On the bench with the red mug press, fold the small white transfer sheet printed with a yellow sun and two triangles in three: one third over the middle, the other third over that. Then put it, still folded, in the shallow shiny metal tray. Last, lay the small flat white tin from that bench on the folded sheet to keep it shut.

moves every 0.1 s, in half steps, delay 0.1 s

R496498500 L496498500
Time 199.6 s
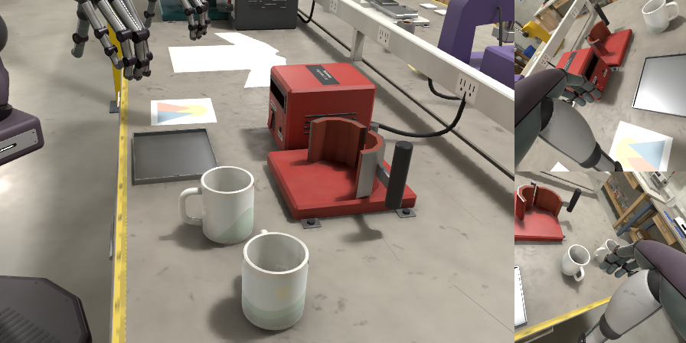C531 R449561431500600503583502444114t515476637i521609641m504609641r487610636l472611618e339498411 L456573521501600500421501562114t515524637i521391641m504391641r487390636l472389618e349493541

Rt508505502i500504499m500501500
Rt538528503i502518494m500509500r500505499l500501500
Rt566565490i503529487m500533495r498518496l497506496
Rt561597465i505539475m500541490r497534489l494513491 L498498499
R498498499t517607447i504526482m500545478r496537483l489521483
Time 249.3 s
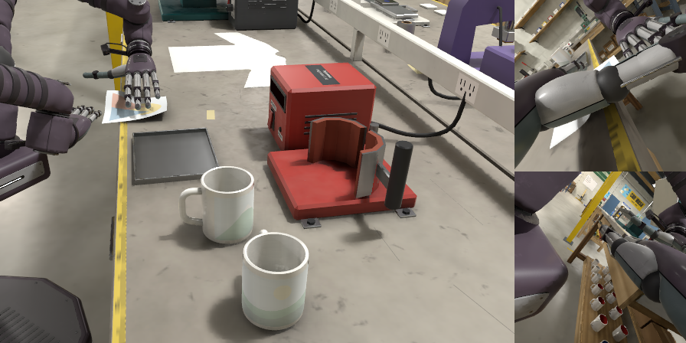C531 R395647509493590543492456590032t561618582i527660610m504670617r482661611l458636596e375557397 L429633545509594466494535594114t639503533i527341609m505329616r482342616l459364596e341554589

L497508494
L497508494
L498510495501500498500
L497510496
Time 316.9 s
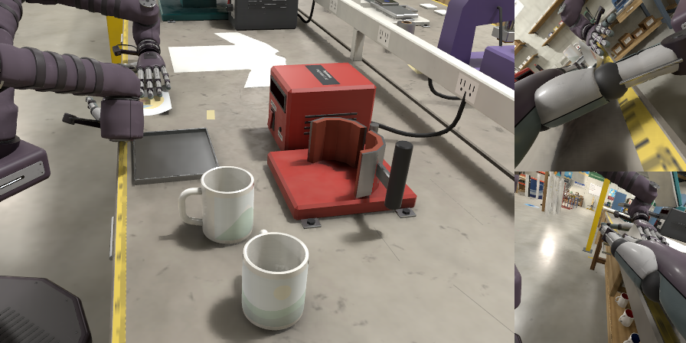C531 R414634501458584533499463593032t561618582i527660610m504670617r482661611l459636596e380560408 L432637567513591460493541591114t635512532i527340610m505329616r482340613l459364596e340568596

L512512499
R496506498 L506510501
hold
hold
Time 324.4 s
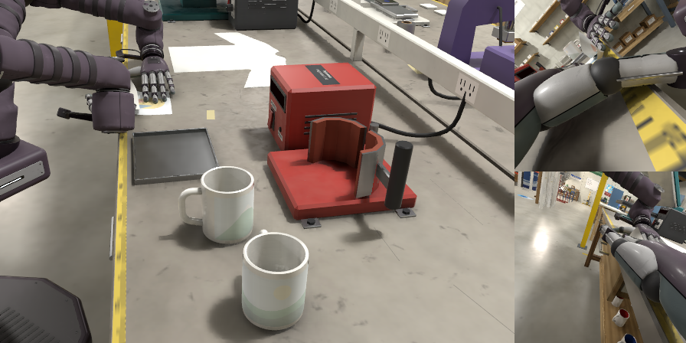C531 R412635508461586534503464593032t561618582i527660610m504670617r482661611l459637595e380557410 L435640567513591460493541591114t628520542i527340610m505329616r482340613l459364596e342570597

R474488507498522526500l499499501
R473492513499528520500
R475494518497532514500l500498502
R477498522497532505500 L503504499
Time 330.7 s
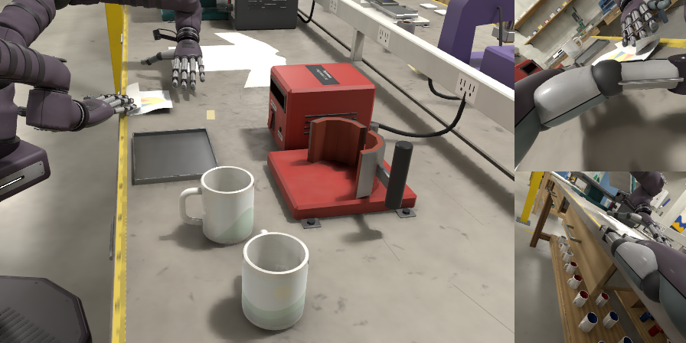C531 R407639517498591542533461586032t561618582i527660610m504671616r482661610l459636596e373550403 L455631573503594465502535594114t627522546i527340610m504329616r482342616l459364596e368571597

Rl500500499 L521500486504512497500
Rl500500498 L532500478505516496500
R498506499l500500498 L541500469505522494500
Rl500502495 L549500462506528492500
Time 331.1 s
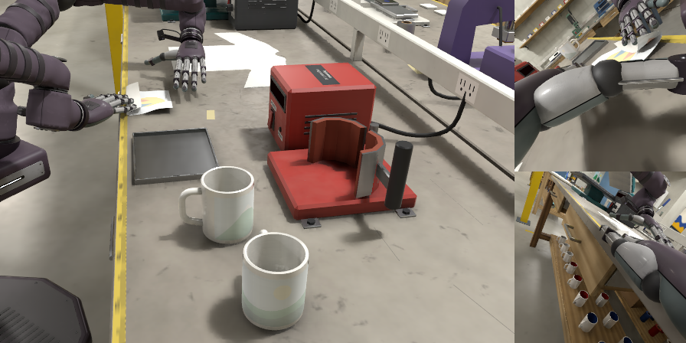C531 R407639517498591542533461586032t561618582i527660610m504671616r482661611l458636597e373549403 L458631571502594466508534594114t627522546i527340610m504329616r482342616l459364596e373572596

Rl500504493 L552502457507534490500
Rr498494507l500504493 L552504453509538491500
Rl500499501 L550512452509540491500
Rr498493508l500498504 L546518452509540491500
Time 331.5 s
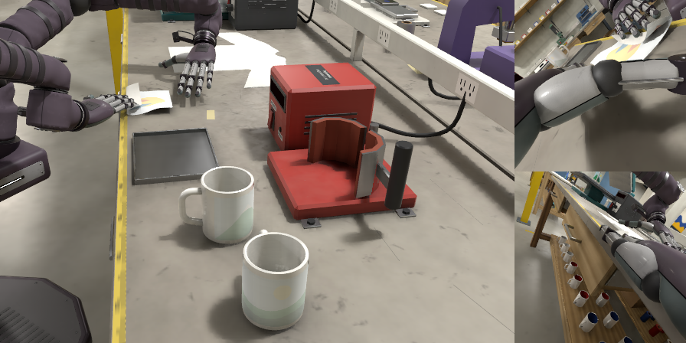C531 R407639517498591542533461586032t561618582i527660610m504671616r481662610l458640590e373550403 L466632565501595469526529592114t627522546i527340610m504329616r482342616l459364596e385575594

L533524454506532492500
Rl500498503 L517524459503522495500
L498520470502512496500
L487512477
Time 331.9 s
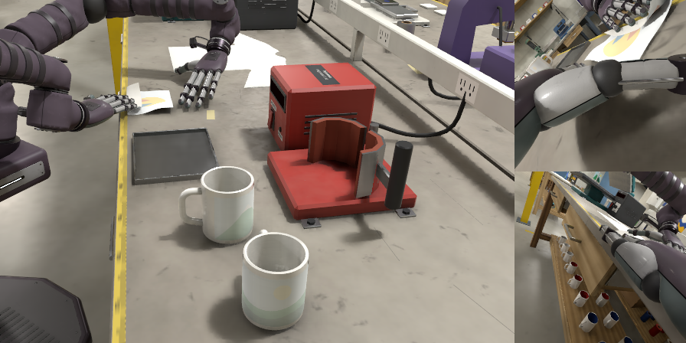C531 R407639517497591542533461586032t561618582i527660610m504671616r481662610l458637595e373550403 L471635558499596472542526587114t627522546i527340610m504329616r482342616l459364596e393578591

Rr498492509 L486506488
R496506498
Lm500501501
Rr499492508
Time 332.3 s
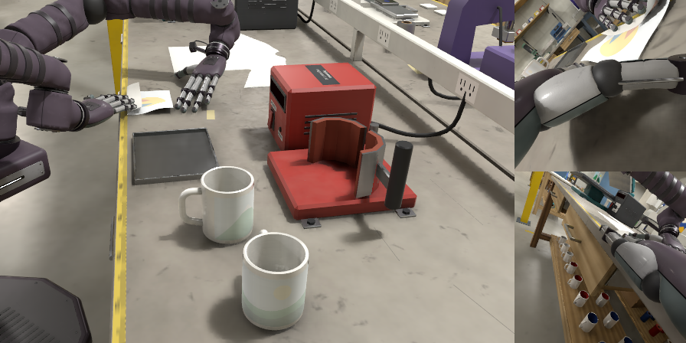C531 R407639517498591542533461586032t561618582i527660610m504671616r481662611l458636596e373550403 L470636556499596472543526587114t627522546i527340610m504328615r482341615l459364596e392578592

Rr499491509
hold
Rr499491509
L495500497
Rl501499501 L490500497
Rr499491509 L485500494r501498497
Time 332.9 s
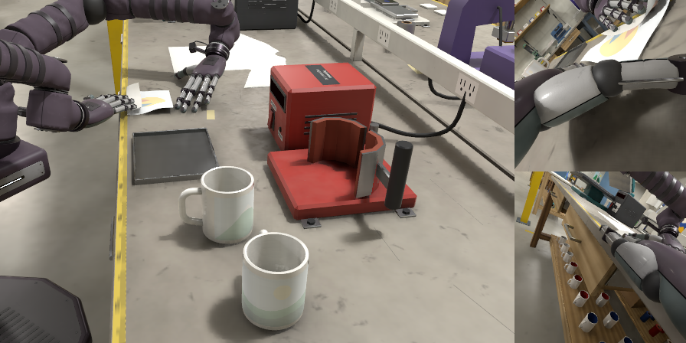C531 R407639517498591542533461586032t561618582i527660610m504671616r481662610l458636596e373550403 L469636556499596471543526586114t627522546i527340610m504328615r482341615l459364596e391578592

Rr499490509 L480500496m501501501e485484503
L478500495
L476500494
Rr500491510 L478500495
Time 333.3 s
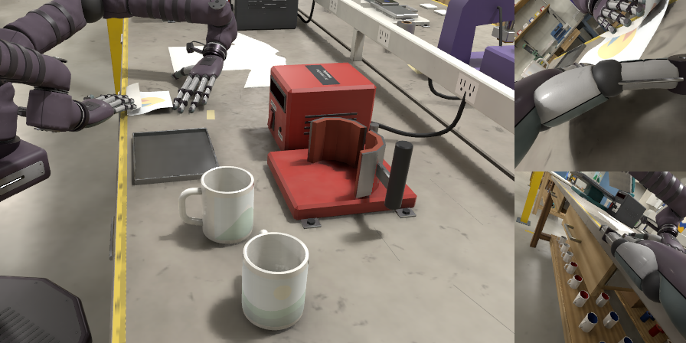C531 R407639517498591542533461586032t561618582i527660610m504671616r481661610l459636596e373550403 L467636555499596471543526587114t627522546i527340610m504328615r482341615l459364596e389576593

Rl500500501 L481500497
hold
L491500500
L494500499
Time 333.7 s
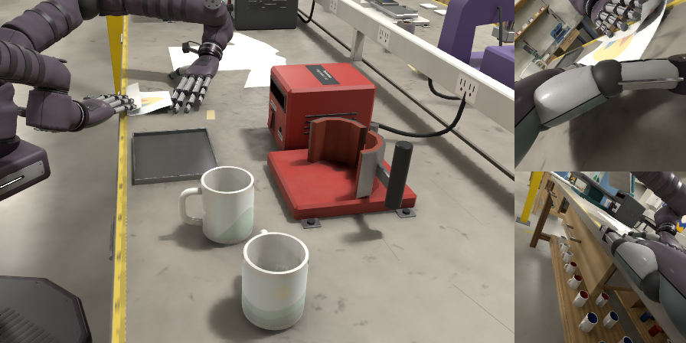C531 R407639517498590543533461586032t561618582i527660610m504671616r482661611l459637596e373550403 L465636555499596471543526587114t627522546i526340610m504328615r482341615l459364596e387576593

hold
hold
Rl499499500
hold
L497498501
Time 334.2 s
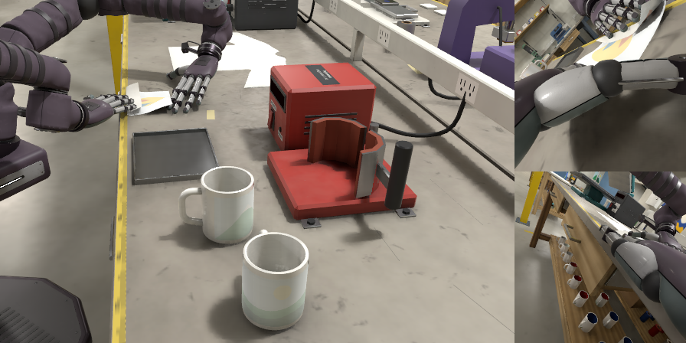C531 R407639517498590543533460586032t561618582i527660610m504671616r482661611l459636596e373550403 L465636555499596471543526587114t627522546i526340610m504328615r482341615l459364596e387576593

L496496503500504500500
L495494506500506500500
L495494509497510501500r501501501
L497496514495512502500
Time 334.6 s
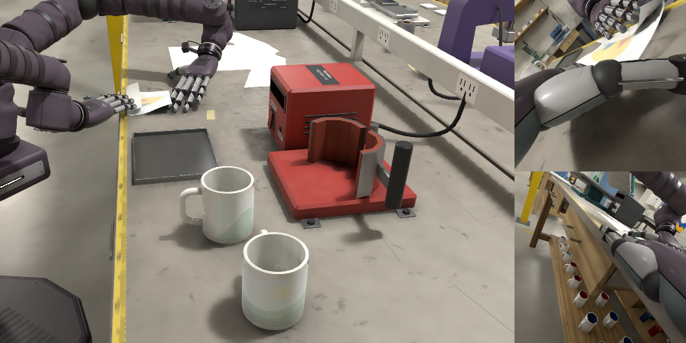C531 R407639517498590543533460586032t561618582i527660610m504671616r482661611l458636596e373550403 L464636555499596471544527586114t627522546i527340610m505329616r482342615l459364596e388576593

L497498519492514503500
L497502528491514504500
Rr499491510 L498502535491514504500
L497504537494512503500
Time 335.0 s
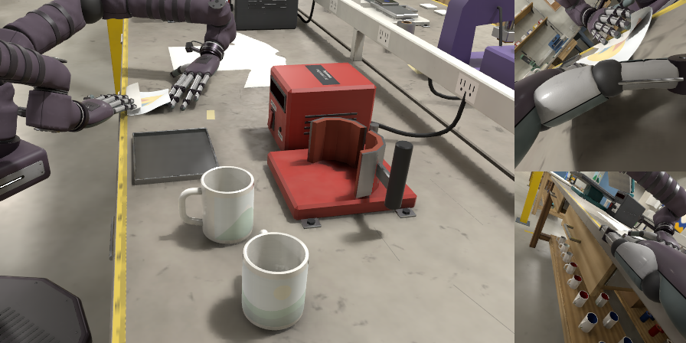C531 R407639517498590543533460586032t561618582i527660610m504671616r482661611l458636596e373550403 L464636558495594467550531581114t627522546i527340610m505329616r483345619l459364596e391580593

L494504537494510503500
R497506501 L493504535
L493504530496506503500
Rr499490509 L494502524
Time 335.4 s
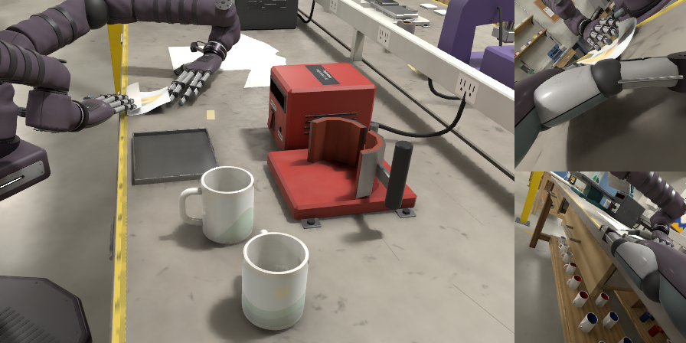C531 R407639517498590543533460586032t561618582i527660610m504671616r482661611l458636596e373550403 L463636563492593465553534578114t627521544i527340610m505329616r483345619l459364596e393582592

L495502518496502500500
Rl500501500 L496502512496502500500
hold
Rr499491509
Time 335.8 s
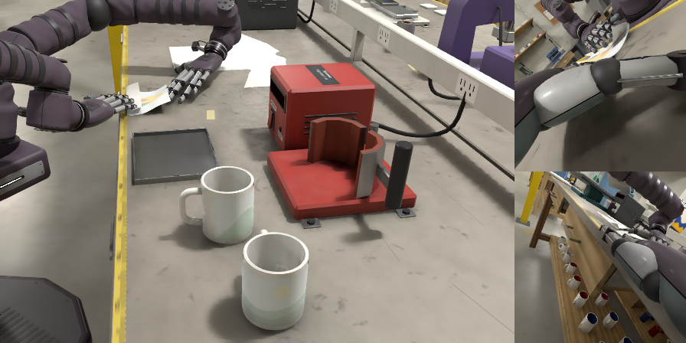C531 R407639517498590543533460586032t561618582i527660610m504671616r482661611l458637596e373550403 L463637566490593465553535577114t628520544i527340610m505329616r483345619l459364596e394583592

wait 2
L496498498498500499500
L496494498500500500500
L496490500504500500500
L496488503508500502500
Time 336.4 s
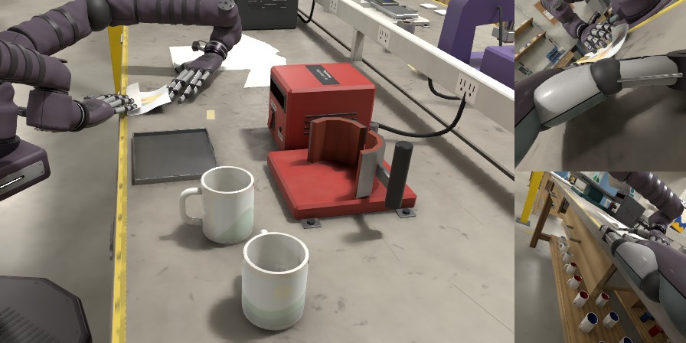C531 R407639517498590543533460586032t561618582i527660610m504671616r482661611l458637596e373550403 L463637567489593466553535577114t627521545i527340610m505329616r483345619l459364596e394582592

L493486510509500505500
L487486516510498507500
L484488526508496506500
L482490531504492505500
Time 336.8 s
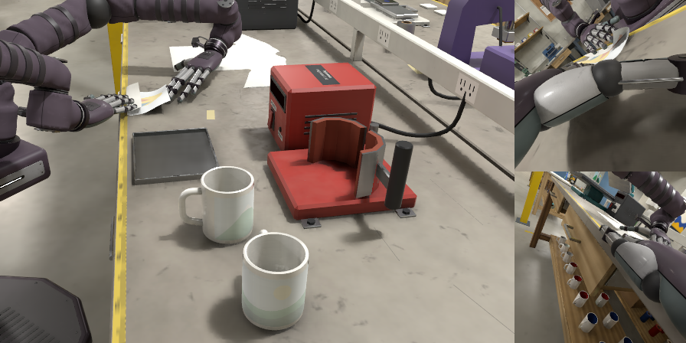C531 R407639517498590543533460586032t561618582i527660610m504671616r482661611l458637596e373550403 L462635568488594469552532579114t627522546i527340610m505329616r483345619l459364596e394581592

L480492534503488504500
Rr498491510 L479494536499486502500
L476496533499484502500
L474496527497482501500
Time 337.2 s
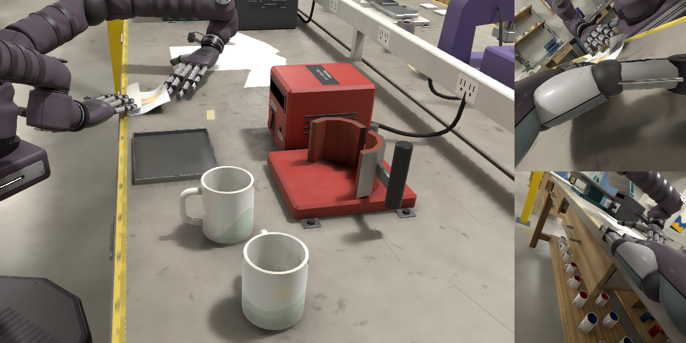C531 R407639517498590543533460586032t561618582i527660610m504671616r482661611l458637596e373550403 L460634573487595471548532582114t627522546i527340610m505329616r483345619l459364596e391579592

L473494522497480501500
L472492515497480501500
L472492510496478500500
L469492507495478502500
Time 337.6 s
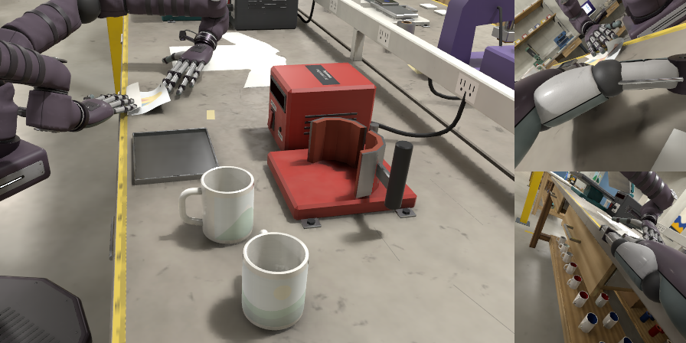C531 R407639517498590543533460586032t561618582i527660610m504671616r482661611l458637596e373550403 L456634577490594468538533586114t627522546i527340610m505329616r483346619l459364596e383578595

Rr499491509 L468492506495478502500
L468492506493480501500
L467492503493480501500e451484508
L466492500493480501500
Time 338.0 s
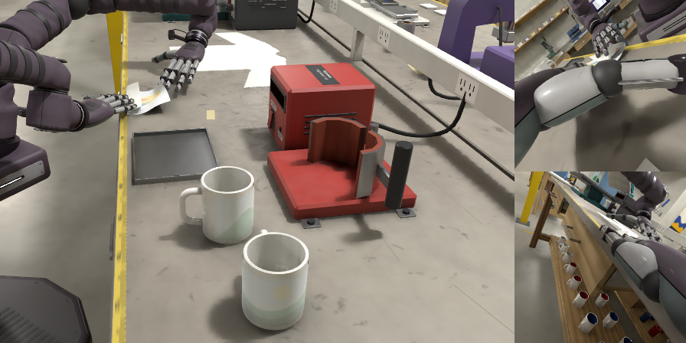C531 R407639517498590543533460586032t561618582i527660610m504671616r482661611l458637596e373550403 L452633578492593465529536589114t627522546i527340610m505329616r483346619l459364596e377576597

L465492498493480501500
Rr499492508 L464492495493480501500
L463492494493480501500
L461494493493478501500
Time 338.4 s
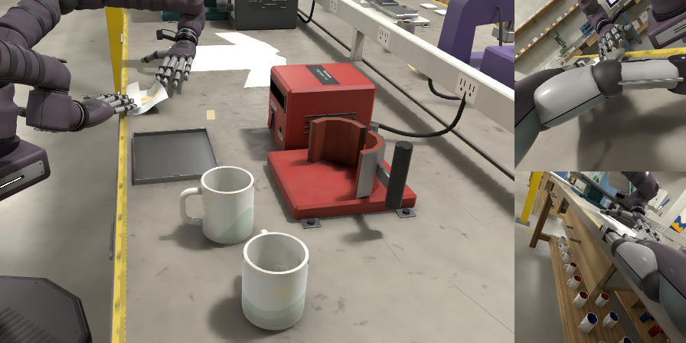C531 R407639517498590543533460586032t561618582i527660610m504671616r482661611l458637596e373550403 L447632578496592461519539590114t627522546i527340610m505329616r483346619l459364596e369574598

L460494495493478501500
L462496496494478499500
L463496497494482499500
L466498496496484500500
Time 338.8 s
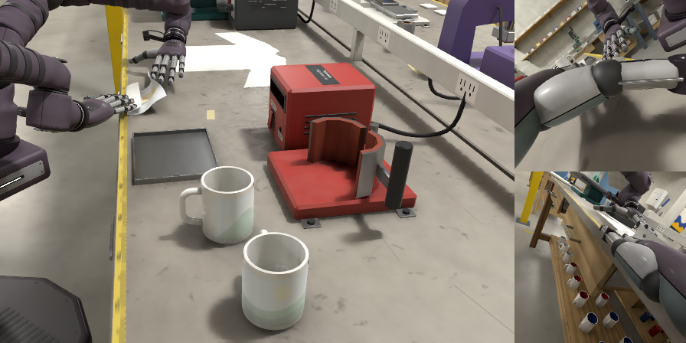C531 R407639517498590543533460586032t561618582i527660610m504671616r482661611l458637596e373550403 L441631577501590457508542590114t627522546i527340610m505329616r483346619l459364596e358571598

L472500497496488500500
L477500497496490500500
hold
Rr499491509 L492500498
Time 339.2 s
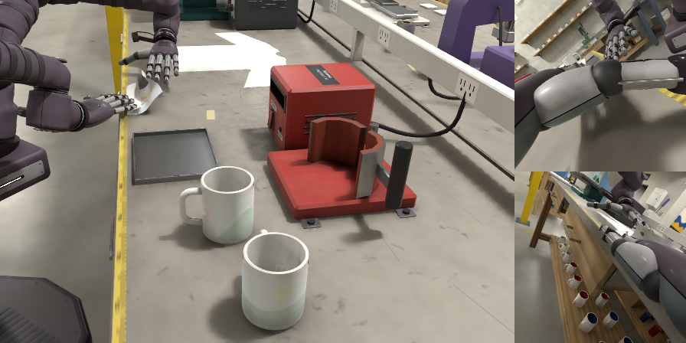C531 R407639517498590543533460586032t561618582i527660610m504671616r482661611l458637596e373550403 L437631576504590456502544590114t627522546i527340610m505329616r483346619l459364596e353570598

hold
hold
hold
L496498498
L495498497502498501500
